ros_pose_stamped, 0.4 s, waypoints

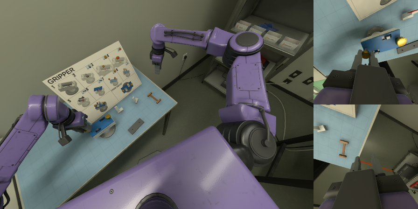R 583 -270 146, 0 0 -100, 77 -64 0, 34. L 397 201 130, 0 0 -100, -23 -97 0, 23. Camera 110 -29 628, 45 -22 -87, -44 -90 0
right_pose: {position: {x: 0.5827, y: -0.2697, z: 0.1465}, orientation: {x: -0.905, y: -0.425, z: 0.000, w: 0.000}}
right_gripper: {position: 0.0343}
left_pose: {position: {x: 0.3968, y: 0.2013, z: 0.1301}, orientation: {x: 0.993, y: -0.115, z: 0.001, w: 0.002}}
left_gripper: {position: 0.0235}

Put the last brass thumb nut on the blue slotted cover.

right_pose: {position: {x: 0.5827, y: -0.2692, z: 0.1467}, orientation: {x: -0.905, y: -0.425, z: 0.002, w: 0.000}}
left_pose: {position: {x: 0.3959, y: 0.1994, z: 0.1221}, orientation: {x: 0.993, y: -0.115, z: 0.001, w: 0.002}}
left_gripper: {position: 0.0004}
